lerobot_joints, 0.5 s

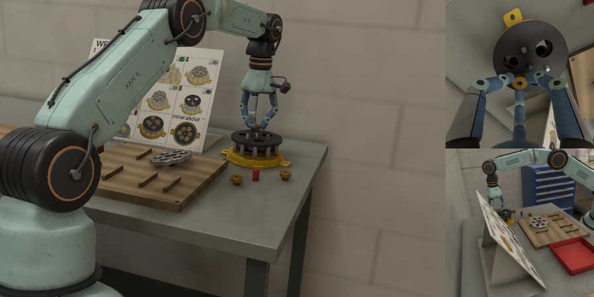R joints 36 41 50 7 80 -138, 513 -361 89, 0 0 -100, -21 98 0, 23, tips 0 -19 146, 17 10 146, -17 10 146. Torso joints 154. Base. Camera -703 -244 409, 95 -3 -31, -1 -100 6
{"j1.pos": 35.8, "j2.pos": 40.5, "j3.pos": 49.9, "j4.pos": 6.9, "j5.pos": 80.3, "j6.pos": -138.3, "grip.pos": 16, "thumb_x.pos": 0.0, "thumb_y.pos": -19.1, "thumb_z.pos": 146.0, "index_x.pos": 16.6, "index_y.pos": 9.6, "index_z.pos": 146.1, "middle_x.pos": -17.1, "middle_y.pos": 9.6, "middle_z.pos": 145.7, "t1.pos": 153.6, "forward.pos": 0.0, "left.pos": 0.0, "turn_left.pos": 0.0}

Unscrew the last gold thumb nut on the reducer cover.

{"j1.pos": 35.7, "j2.pos": 40.6, "j3.pos": 49.7, "j4.pos": 6.7, "j5.pos": 80.5, "j6.pos": -162.3, "grip.pos": 23, "thumb_x.pos": 0.0, "thumb_y.pos": -24.0, "thumb_z.pos": 146.2, "index_x.pos": 21.0, "index_y.pos": 12.6, "index_z.pos": 146.2, "middle_x.pos": -20.6, "middle_y.pos": 11.7, "middle_z.pos": 145.9, "t1.pos": 153.6, "forward.pos": -0.2, "left.pos": -0.1, "turn_left.pos": 0.0}
